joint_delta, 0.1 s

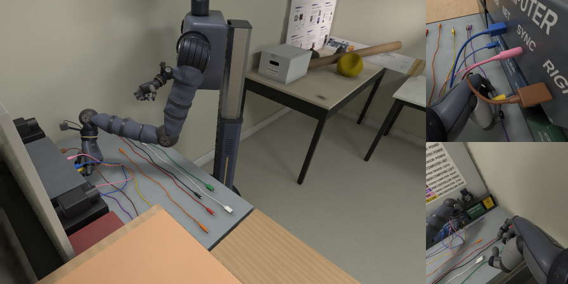R joints -34 7 4 132 62 -56 10, 319 -84 161, 0 87 -50, 100 1 0, 13, tips 17 27 107, 17 67 108, 6 43 74, -10 40 66, -21 39 59. L joints 14 6 -7 90 -23 -104 147, 515 329 50, 53 12 -84, 66 -67 32, 3, tips 18 -33 106, 18 -59 108, 7 -44 67, -10 -42 60, -21 -41 55. Torso joints 762. Base. Camera 58 1108 786, -7 -80 -59, -100 4 6

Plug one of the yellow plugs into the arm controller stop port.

Rt500500500i500500500m500501499r500500500l500500500 L501501502498501502498497t499499499i500503499m500500499l500500500 B500500500
